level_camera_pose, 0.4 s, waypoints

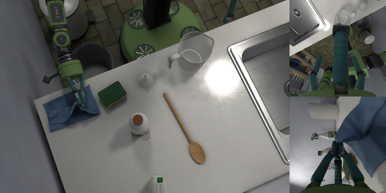R -230 1074 218, 31 16 -94, -59 81 -6, 4. L 220 731 420, 0 100 0, -92 0 -39, 102. Camera 2055, 0 98 21, 100 0 0
R442769305531516406441581494004 L555683355500600500408500461102

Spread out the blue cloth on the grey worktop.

R442779317551516416426558466003
